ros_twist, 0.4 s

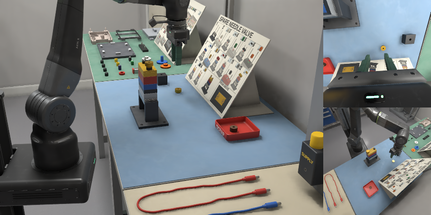R 474 278 144, 0 0 -100, -20 98 0, 42. Base. Camera 363 -1150 598, 3 91 -41, 100 -4 -1

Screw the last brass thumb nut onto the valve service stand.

twist: {linear: {x: 0.026, y: 0.071, z: -0.182}, angular: {x: 0.00, y: 0.00, z: 0.00}}
gripper: {position: 0.042}
cmd_vel: {linear: {x: 0.000, y: 0.000}, angular: {z: 0.000}}
